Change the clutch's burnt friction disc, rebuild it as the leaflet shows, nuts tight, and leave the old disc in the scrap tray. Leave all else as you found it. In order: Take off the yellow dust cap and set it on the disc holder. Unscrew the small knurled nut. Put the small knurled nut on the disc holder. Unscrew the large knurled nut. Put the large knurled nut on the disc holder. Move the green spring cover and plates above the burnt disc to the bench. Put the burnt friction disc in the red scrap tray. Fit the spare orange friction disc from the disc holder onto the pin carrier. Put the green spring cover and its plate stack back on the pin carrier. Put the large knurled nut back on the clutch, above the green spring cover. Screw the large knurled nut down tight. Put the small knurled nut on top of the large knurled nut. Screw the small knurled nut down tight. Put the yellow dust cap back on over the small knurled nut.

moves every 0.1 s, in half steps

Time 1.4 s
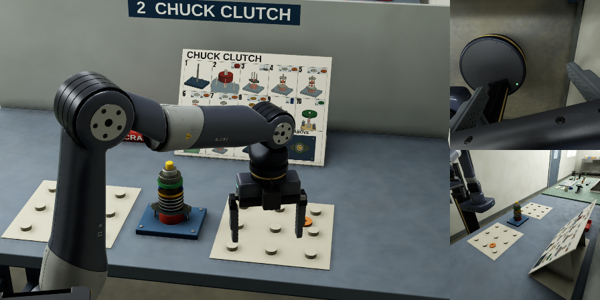C528 R514703541499600500599501511110e447617498

hold
B504501498
B513503494
R499500502 B526506488
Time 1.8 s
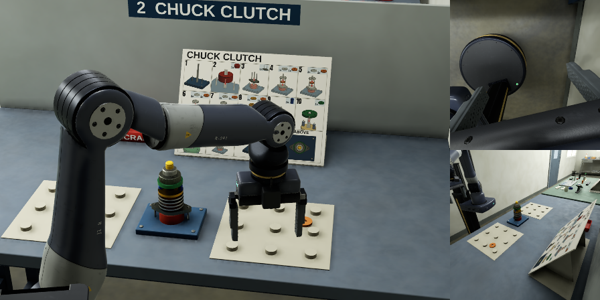C528 R514703543499600500600501510110e447617500

B539509483
B549511479
B554512476
B559512473
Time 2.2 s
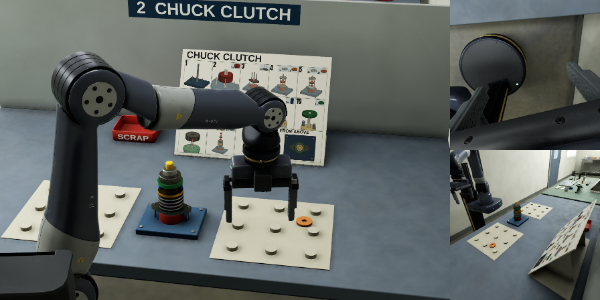C528 R511703559499600500600501503110e442617519

B561513473
B557512475
B551511477
B543510480
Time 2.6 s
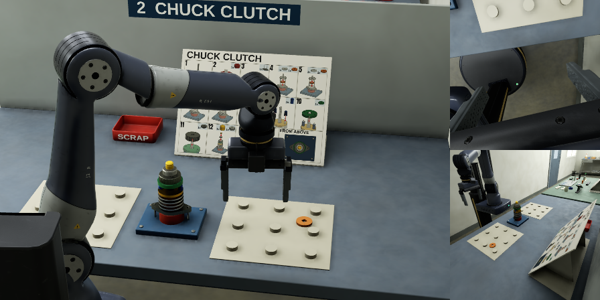C528 R510703576499600500600501495110e438617542

B532508485
B521504491
hold
hold
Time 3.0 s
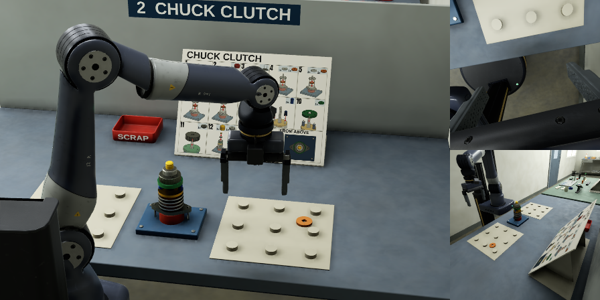C528 R510703582499600500600501493110e437617552

hold
hold
R499500502
R492506507506494500500
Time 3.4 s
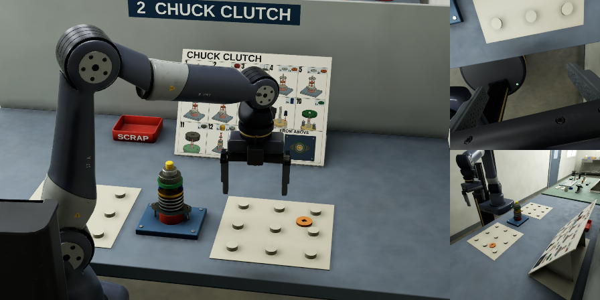C528 R510704582499600501600501494110e437617551

R480516517512488498500
R463528530520482498500
R448540543527476500500
R442548549528472502500
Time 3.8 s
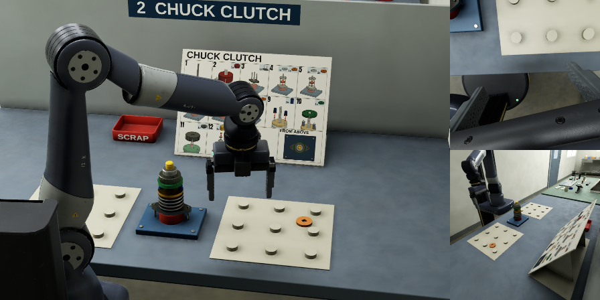C528 R501711589498599517600501509110e433616550

R439550552528472504500
R437552553528474504500
R437552553529474506500
R437552553530472508500
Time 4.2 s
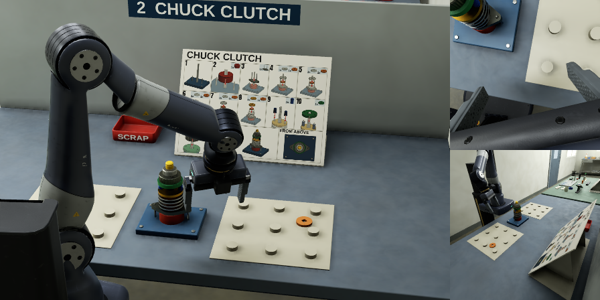C528 R487723601489592536595500530110e433616551

R437552553528472510500
R439550552526474511500
R445544546526474511500
R458534534522478512500
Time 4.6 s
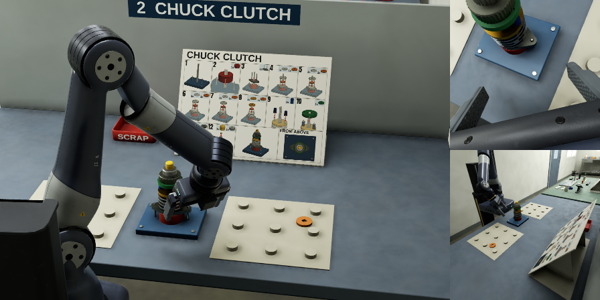C528 R475733611473582550588500548110e442619556

R474520523516484510500
R486510510
R495502504502498501500
hold
